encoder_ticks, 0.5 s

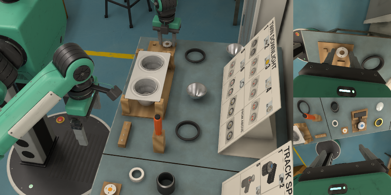R joints 115 75 -83 115 -69 115 -135, 432 -407 1119, 0 0 -100, 0 -100 0, 110. L joints 73 58 -81 114 -100 89 -39, 518 284 827, 0 0 -100, 100 -9 0, 48. Torso joints 550. Base. Camera 738 -957 1868, -18 65 -74, 98 19 -6
3358,2897,1107,3357,1261,3356,518,110,2880,2708,1130,3349,906,3060,1600,48,550,0,0,2048

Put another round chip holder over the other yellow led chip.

3358,2897,1107,3357,1260,3356,517,110,2880,2706,1129,3347,906,3061,1600,42,550,0,0,2048
